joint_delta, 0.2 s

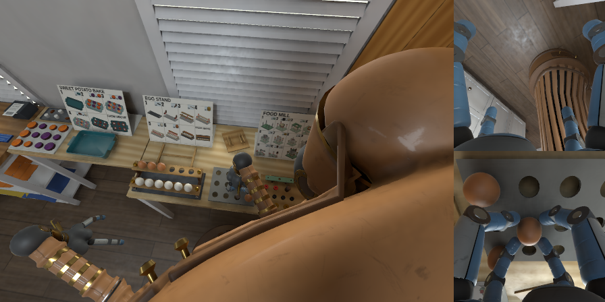R joints 11 -27 -1 123 0 -96 -13, 328 -279 45, 0 0 -100, 100 6 0, 49, tips 0 -34 179, 35 0 179, 0 34 179, -34 0 179. L joints -3 -6 27 118 3 -113 127, 435 418 131, 0 0 -100, 86 -50 0, 195, tips 0 110 179, 110 0 179, 0 -110 179, -110 0 179. Torso joints 562. Base. Camera 88 -37 990, 42 -28 -86, -56 -83 0

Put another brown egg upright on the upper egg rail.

R500500500500500500500474t500511500i488500500m500488500r512500500 B500500500
